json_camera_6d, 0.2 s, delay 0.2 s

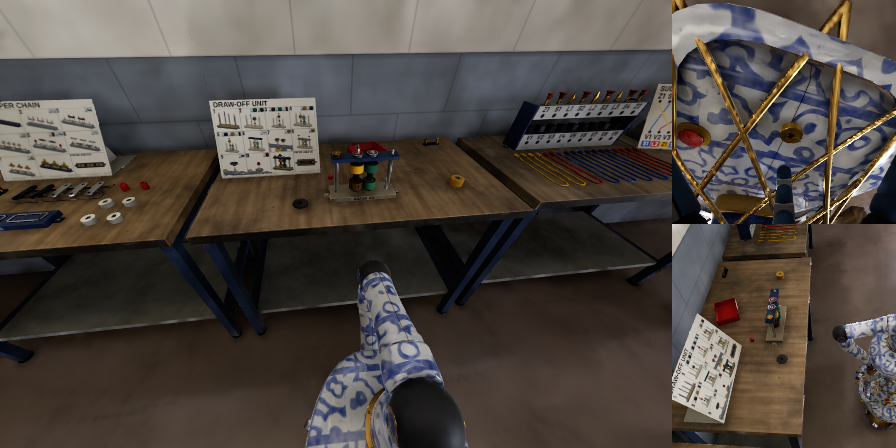R 111 672 846, 1 79 62, 99 7 -11, 142, tips 0 -112 126, 98 56 127, -71 41 147. Base. Camera 1372, 0 -73 -68
{"arm": {"position": [0.111, 0.672, 0.846], "rotation": [0.132, -0.612, 0.780, 0.991, 0.073, -0.111], "gripper": 0.142, "thumb": [0.000, -0.112, 0.126], "index": [0.098, 0.056, 0.127], "middle": [-0.071, 0.041, 0.147]}, "base": [0.000, 0.000, 0.000]}

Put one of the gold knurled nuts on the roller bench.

{"arm": {"position": [0.118, 0.665, 0.832], "rotation": [0.241, -0.608, 0.756, 0.970, 0.148, -0.190], "gripper": 0.142, "thumb": [0.000, -0.112, 0.126], "index": [0.097, 0.056, 0.127], "middle": [-0.071, 0.041, 0.147]}, "base": [0.000, 0.000, 0.000]}
